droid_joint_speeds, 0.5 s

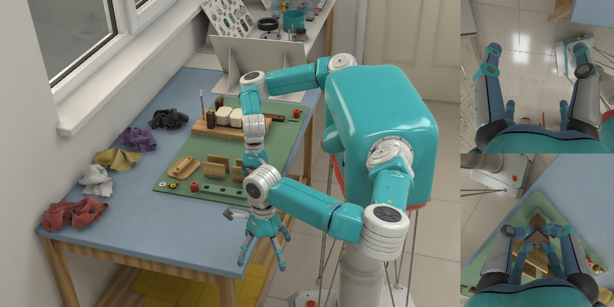R joints 73 31 -67 110 77 -95 111, 372 -63 88, 0 0 -100, 93 -36 0, 17, tips 0 -16 123, 17 0 123, 0 14 122, -15 0 122. L joints 66 92 -53 117 -77 92 -18, 384 397 218, 0 0 -100, 51 -86 0, 126, tips 0 73 123, 73 0 123, 0 -73 123, -73 0 123. Torso joints 405. Base. Camera 460 1419 1224, -1 -82 -57, -100 5 -6

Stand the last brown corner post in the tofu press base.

[0.03, 0.01, 0.03, 0.02, 0.04, -0.03, 0.01, 0.99, 0.000, 0.000, 0.000, 0.000, -0.006, 0.000, 0.004, 0.008, 0.006, -0.003, -0.006, 0.004, 0.00, 0.00, 0.00, 0.00, 0.00, 0.00, 0.00, 0.00, 0.000, 0.000, 0.000, 0.000, 0.000, 0.000, 0.000, 0.000, 0.000, 0.000, 0.000, 0.000, 0.000, 0.000, 0.000, 0.000]
